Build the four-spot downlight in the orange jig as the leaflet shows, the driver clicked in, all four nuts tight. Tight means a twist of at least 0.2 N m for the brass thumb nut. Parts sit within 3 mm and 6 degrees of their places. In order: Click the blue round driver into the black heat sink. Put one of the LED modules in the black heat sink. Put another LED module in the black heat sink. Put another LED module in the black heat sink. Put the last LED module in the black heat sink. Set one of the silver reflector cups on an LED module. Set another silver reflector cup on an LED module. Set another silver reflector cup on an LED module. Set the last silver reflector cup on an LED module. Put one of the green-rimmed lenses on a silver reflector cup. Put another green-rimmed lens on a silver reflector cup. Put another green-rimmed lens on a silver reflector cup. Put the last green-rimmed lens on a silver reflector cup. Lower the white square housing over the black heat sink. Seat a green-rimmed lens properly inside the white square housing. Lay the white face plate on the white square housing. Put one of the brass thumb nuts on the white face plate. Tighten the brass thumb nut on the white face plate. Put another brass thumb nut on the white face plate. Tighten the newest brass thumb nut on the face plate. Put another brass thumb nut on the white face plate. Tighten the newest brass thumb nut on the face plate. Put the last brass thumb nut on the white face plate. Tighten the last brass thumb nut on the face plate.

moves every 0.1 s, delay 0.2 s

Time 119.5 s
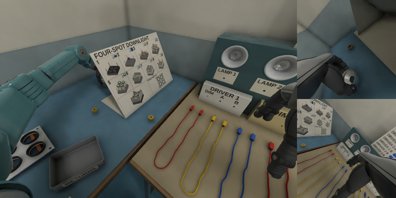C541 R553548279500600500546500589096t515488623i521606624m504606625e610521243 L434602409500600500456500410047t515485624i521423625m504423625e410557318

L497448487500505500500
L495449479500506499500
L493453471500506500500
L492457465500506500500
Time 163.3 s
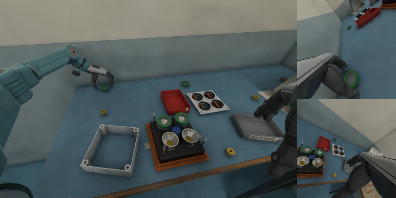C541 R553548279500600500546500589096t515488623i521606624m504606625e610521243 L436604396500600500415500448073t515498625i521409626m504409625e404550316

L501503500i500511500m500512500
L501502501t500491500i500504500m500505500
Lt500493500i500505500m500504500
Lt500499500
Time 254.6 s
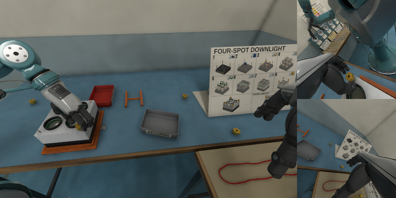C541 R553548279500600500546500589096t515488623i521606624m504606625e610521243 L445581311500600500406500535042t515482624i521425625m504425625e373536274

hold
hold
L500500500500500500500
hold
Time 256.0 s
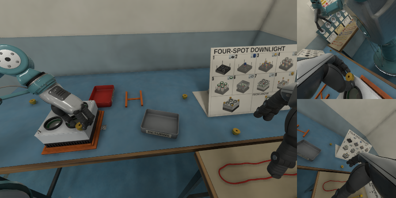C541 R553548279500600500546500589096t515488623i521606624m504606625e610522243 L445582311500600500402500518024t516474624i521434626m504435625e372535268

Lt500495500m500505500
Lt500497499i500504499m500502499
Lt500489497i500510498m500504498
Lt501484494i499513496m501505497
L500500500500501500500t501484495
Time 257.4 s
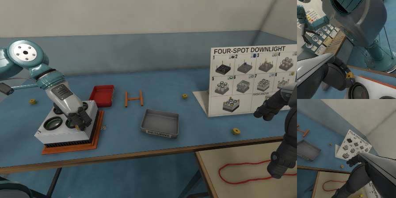C541 R553548279500600500546500589096t515488623i521606624m504606625e610522243 L445582311500600500416500554015t521469624i521436626m503442625e375537279

L500500500500500500500t491478492
hold
L500500499500498500500t490478492
L500500499
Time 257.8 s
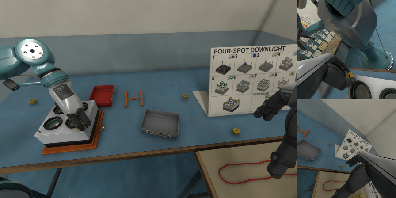C541 R553548279500600500546500589096t515488623i521606624m504606625e610522243 L445582311500600500421500561014t523468624i521436626m504442625e376538282

Lt489478491
Lt491481493i500516495m501504498
Lt495492498i500507498m500502499
Lt501500500i499500500m500499500
Lt500501500i499499500
Lt500502500i500498500m500498500
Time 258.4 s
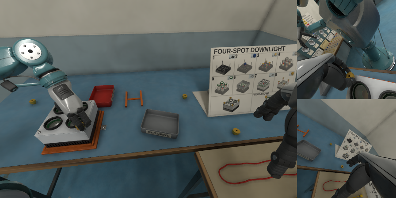C541 R553548279500600500546500589096t515488623i521606624m504606625e610522243 L445582311500600500419500559015t522469624i521435626m504442625e376538281

L500500500t499502500i500498500m500498500
Lt499504500i500496500m500495500
Lt495510500i500492500m501486500
Lt495510500i500492500m501486500
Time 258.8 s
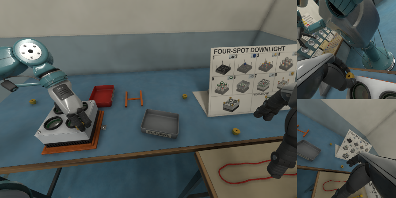C541 R553548279500600500546500589096t515488623i521606624m504606625e610522243 L445582311500600500420500560022t522472625i520432626m503438625e376538281

Lt495507500i501495499m501491500
Lm500497500
Lt498501500
hold
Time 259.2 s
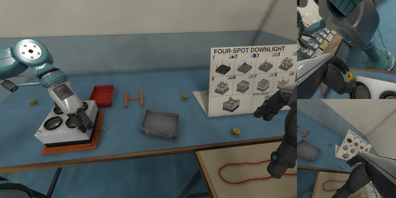C541 R553548279500600500546500589096t515488623i521606624m504606625e610522243 L445582311500600500420500560041t517482625i521425625m504425625e376538281

Lt499500500
hold
L500499500
hold
L500498500
L500497500
L497488501500497500500
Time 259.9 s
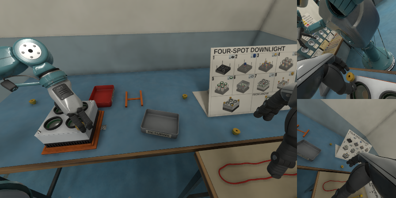C541 R553548279500600500546500589096t515488623i521606624m504606625e610522243 L445581311500600500420500560042t516482625i521425625m504425625e376538281

L492478502500494500500t500501500i500498500m500498500
L483478504500489500500
L473484506500484500500
L467491508500482500500
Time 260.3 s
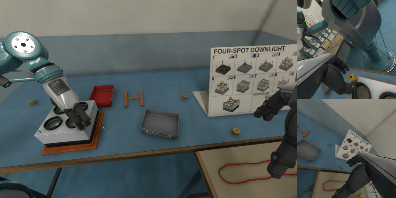C541 R553548279500600500546500589096t515488623i521606624m504606625e610522243 L444576311500600500417500556043t516482625i521424625m504424625e375537280

L465495509500481500500
L465499510500481500500
L465501511500481500500e496500475
L464504512499482500500e498499481
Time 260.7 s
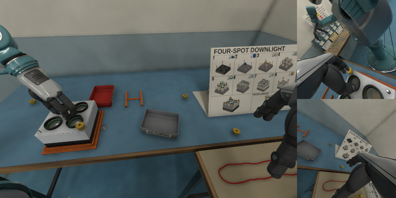C541 R553548279500600500546500589096t515488623i521606624m504606625e610522243 L429572315500600500405500531045t515483625i521423625m504423625e372534265

L464505513500482500500e499498483
L465506514500481501500
L465506514500481501500
L466507515500481501500
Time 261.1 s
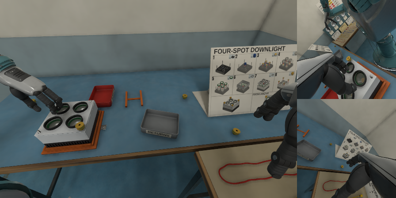C541 R553548279500600500546500589096t515488623i521606624m504606625e610521243 L416573319501600500400501508045t515483625i521423625m504423625e371534258

L467508516500481500500
L468508517500481500500
L469508517500481501500
L469508518501482501500
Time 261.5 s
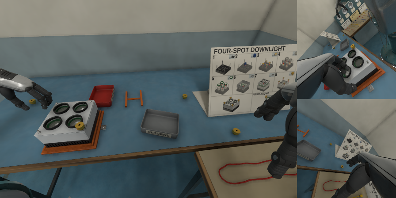C541 R553548279500600500546500589096t515488623i521606624m504606625e610521243 L402576326501600500402501480045t515483625i521423625m504423625e371533255

L469509518501482501500
L470510519500481500500
L470511520500481500500
L471511521500481501500
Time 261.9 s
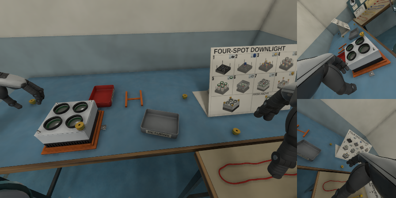C541 R553548279500600500546500589096t515488623i521606624m504606625e610521243 L388579333500600500411500454045t515483625i521423625m504423625e371533255

L473511521500481501500
L474511522501481501500
L474512523501481500500
L473513523500482500500
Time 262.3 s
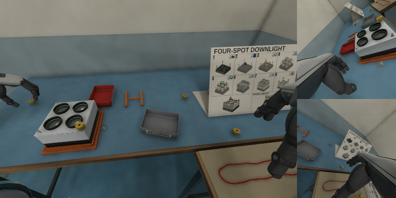C541 R553548279500600500546500589096t515488623i521606624m504606625e610521243 L376584342501600499427500431045t515483625i521423625m504423625e371533259

L473513524500482501500
L475512526500481501500
L476512526501481501500
L478513526501482501500
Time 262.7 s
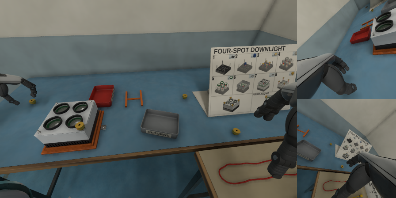C541 R553548279500600500546500589096t515488623i521606624m504606625e610521243 L365589352501600500449500414045t515483625i521423625m504423625e372535266

L481513524500484501500
L486513518500487500500
L491513513501491500500
L495510507
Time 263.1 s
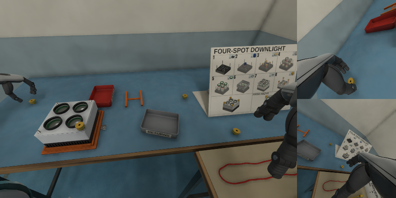C541 R553548279500600500546500589096t515488623i521606624m504606625e610521243 L355594362500600500472500404045t515483625i521423625m504423625e374537275

L498507503500498501500
hold
L501501500500500500500
hold
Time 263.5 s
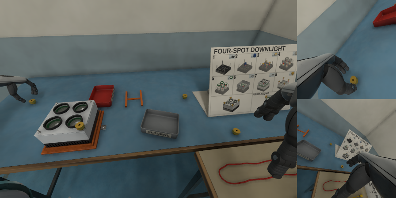C541 R553548279500600500546500589096t515488623i521606624m504606625e610521243 L352599366500600500481500402045t515483625i521423625m504423625e375539279

hold
L500506499
L500511498
L500514498
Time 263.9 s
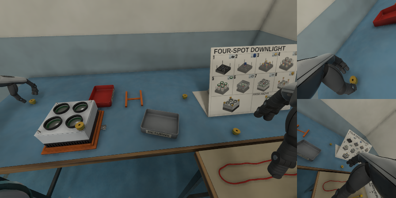C541 R553548279500600500546500589096t515488623i521606624m504606625e610521243 L353599366500600500481500402045t515483625i521423625m504423625e375539279

L500513499t500496500i500502500m500503500
L500510500t500491500i500508500m500508500
L500505501t500487500i500511500m500512500
L500502500t500489500i500511500m500512500
